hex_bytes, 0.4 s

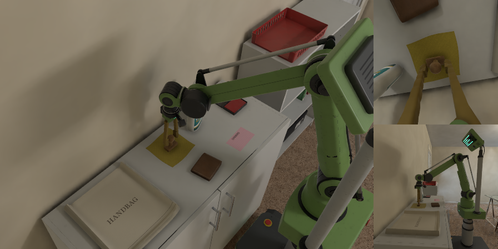R -26 1194 1005, 0 100 0, -66 0 -75, 46. Camera 1258, 3 74 67, 100 -4 0

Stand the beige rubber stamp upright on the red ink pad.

800800800800800800CFF
